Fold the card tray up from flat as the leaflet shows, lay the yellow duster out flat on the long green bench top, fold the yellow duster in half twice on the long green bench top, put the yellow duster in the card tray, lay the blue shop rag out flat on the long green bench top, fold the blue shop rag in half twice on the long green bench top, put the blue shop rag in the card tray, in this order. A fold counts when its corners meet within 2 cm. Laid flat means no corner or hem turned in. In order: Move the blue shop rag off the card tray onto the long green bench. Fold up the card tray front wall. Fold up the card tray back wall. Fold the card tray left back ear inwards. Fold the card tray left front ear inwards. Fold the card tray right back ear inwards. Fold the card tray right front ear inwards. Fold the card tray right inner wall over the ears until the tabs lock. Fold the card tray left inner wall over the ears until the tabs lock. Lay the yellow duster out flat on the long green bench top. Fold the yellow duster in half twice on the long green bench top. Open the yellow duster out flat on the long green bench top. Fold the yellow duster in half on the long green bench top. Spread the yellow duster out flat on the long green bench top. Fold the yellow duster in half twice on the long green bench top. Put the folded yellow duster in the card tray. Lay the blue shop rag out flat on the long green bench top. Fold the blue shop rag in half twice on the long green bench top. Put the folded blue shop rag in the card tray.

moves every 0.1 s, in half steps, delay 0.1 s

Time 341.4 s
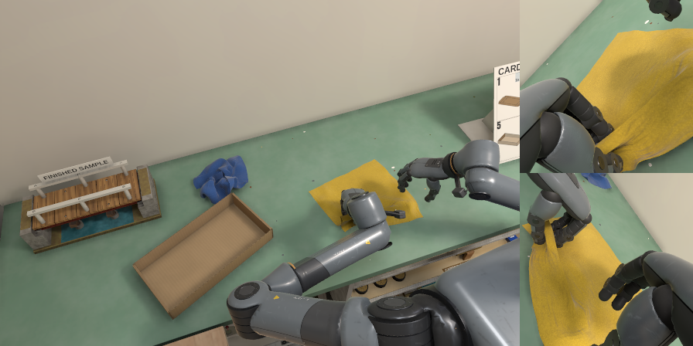C550 R592733421500600500420500560052t517512624i527581625m506581625r484581621e690719377 L551750413500600500503500400002t517467624i524448625m506450625r487451621e483701328

Lt500494500
Lt500493500
Lt501494499i500504499m500503499
L498508499t501489496i499507497m500504497
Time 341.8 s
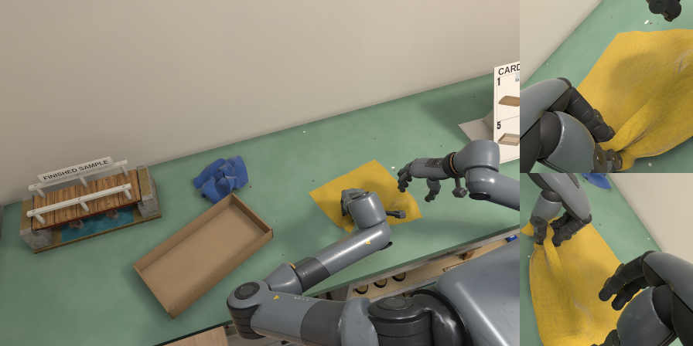C550 R592733421500600500420500560052t517512624i527581625m506581625r484581621e690719377 L551749413500600500503500400000t516465625i524450625m506451626r487452621e483701329

Lt502484494i499511496m500506497
hold
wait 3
R498510499
R496520498501500503500
